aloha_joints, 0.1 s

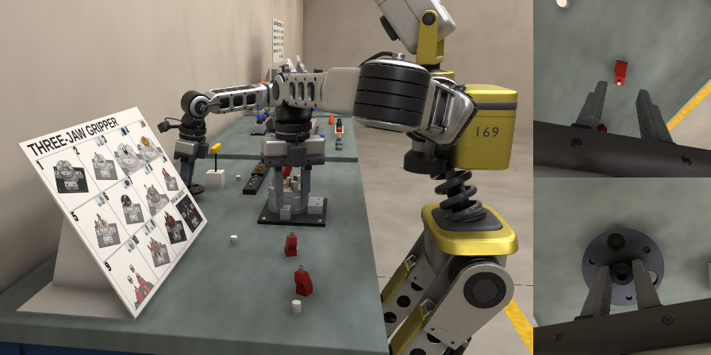R joints 89 8 -94 47 -94 79 41, 620 -79 907, 18 0 -98, -2 -100 0, 25. L joints 119 67 -112 133 -78 86 -8, 315 237 970, 0 0 -100, -95 -30 0, 36. Torso joints 381. Base. Camera 242 1135 1257, 13 -96 -26, -99 -13 0
[2.072, 1.163, -1.947, 2.325, -1.368, 1.502, -0.147, 0.33, 1.557, 0.140, -1.642, 0.821, -1.646, 1.374, 0.716, 0.23, 0.381, 0.000, 0.000, 0.000]

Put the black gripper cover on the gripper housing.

[2.072, 1.164, -1.947, 2.325, -1.368, 1.502, -0.147, 0.33, 1.619, 0.172, -1.623, 0.900, -1.625, 1.438, 0.755, 0.00, 0.381, 0.000, 0.000, 0.000]
